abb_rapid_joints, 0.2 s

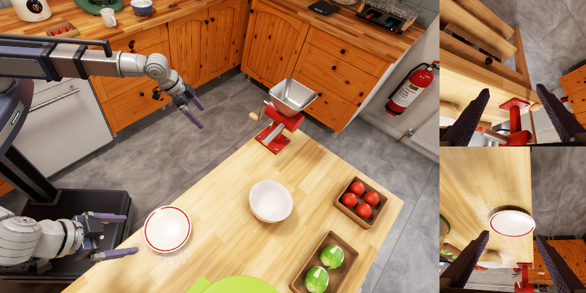R joints 23 4 10 31 -69 -60, 555 -261 114, 52 30 -80, -51 86 -1, 80. L joints 0 57 81 0 -56 0, 721 170 107, 56 0 -83, 0 100 0, 80. Torso joints 730. Camera 738 -451 746, 7 60 -79, 100 0 8
T_ROB_R: MoveAbsJ [23.0,3.7,10.3,30.9,-68.8,-59.6], vmax, fine, tool0;
T_ROB_R: g_MoveTo 80.0;
T_ROB_L: MoveAbsJ [0.0,56.9,81.2,0.2,-56.0,-0.2], vmax, fine, tool0;
T_ROB_L: g_MoveTo 80.0;
Set_torso [729.7];

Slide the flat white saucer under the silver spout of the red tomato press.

T_ROB_L: MoveAbsJ [0.1,56.9,81.1,0.2,-56.0,-0.2], vmax, fine, tool0;
Set_torso [702.1];
